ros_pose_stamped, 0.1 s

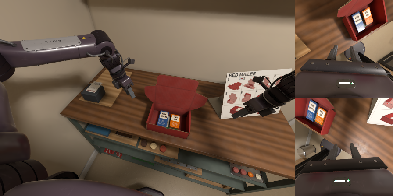R 542 -294 1085, 6 29 -95, 56 -80 -21, 41. L 532 230 1087, 6 -29 -95, -56 -80 21, 40. Base. Head 16 47. Camera 133 21 1531, 65 19 -73, 27 -96 0
right_pose: {position: {x: 0.5423, y: -0.2940, z: 1.0851}, orientation: {x: -0.945, y: -0.289, z: -0.070, w: 0.133}}
right_gripper: {position: 0.0407}
left_pose: {position: {x: 0.5315, y: 0.2301, z: 1.0868}, orientation: {x: 0.946, y: -0.285, z: 0.073, w: 0.132}}
left_gripper: {position: 0.0405}
base: {forward: 0.0000, left: 0.0000, turn_left: 0.000}
head: {pan: 0.278, tilt: 0.820}

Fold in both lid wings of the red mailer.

right_pose: {position: {x: 0.5726, y: -0.2693, z: 1.0919}, orientation: {x: -0.879, y: -0.435, z: -0.106, w: 0.167}}
left_pose: {position: {x: 0.5651, y: 0.2275, z: 1.0925}, orientation: {x: 0.880, y: -0.433, z: 0.106, w: 0.164}}
base: {forward: -0.0001, left: -0.0001, turn_left: 0.000}
head: {pan: 0.276, tilt: 0.821}
